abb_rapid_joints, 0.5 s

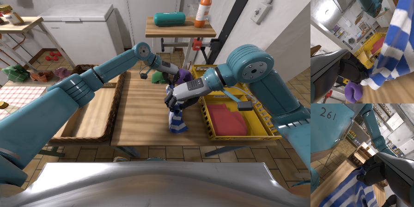R joints 50 42 -39 135 88 -79 -15, 315 -75 255, -1 16 -99, -1 99 16, 3, tips 16 41 123, 22 58 125, 5 60 125. L joints 71 9 -67 67 96 -56 -48, 517 -92 176, 1 -26 -97, 0 97 -26, 2, tips 14 -35 126, 20 -51 126, 4 -52 126. Torso joints 338. Base. Head 0 57. Camera 127 0 580, 54 0 -84, 0 -100 0
T_ROB_R: MoveAbsJ [49.8,41.9,-38.6,134.6,88.5,-78.6,-14.5], vmax, fine, tool0;
T_ROB_R: g_MoveTo 3.0;
T_ROB_R: Set_thumb [16.0,40.8,122.5];
T_ROB_R: Set_index [21.5,57.9,125.0];
T_ROB_R: Set_middle [4.7,59.8,125.1];
T_ROB_L: MoveAbsJ [71.3,9.0,-67.3,66.8,96.0,-56.4,-47.8], vmax, fine, tool0;
T_ROB_L: g_MoveTo 1.5;
T_ROB_L: Set_thumb [14.3,-34.7,125.6];
T_ROB_L: Set_index [20.0,-50.8,125.7];
T_ROB_L: Set_middle [4.0,-51.6,126.5];
Set_torso [338.3];
Set_base [0.0,0.0,0.0];
Set_head [0.0,57.3];

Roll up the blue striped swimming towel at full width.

T_ROB_R: MoveAbsJ [47.9,27.5,-54.7,127.6,67.1,-76.6,-11.0], vmax, fine, tool0;
T_ROB_R: g_MoveTo 0.0;
T_ROB_R: Set_thumb [17.0,51.8,118.5];
T_ROB_R: Set_index [20.3,49.9,121.8];
T_ROB_R: Set_middle [4.8,56.0,123.4];
T_ROB_L: MoveAbsJ [68.0,14.5,-68.5,67.9,94.6,-58.8,-51.8], vmax, fine, tool0;
T_ROB_L: g_MoveTo 0.0;
T_ROB_L: Set_thumb [17.0,-56.8,118.0];
T_ROB_L: Set_index [20.1,-38.3,121.0];
T_ROB_L: Set_middle [4.6,-43.8,122.6];
Set_base [0.0,-0.2,0.0];
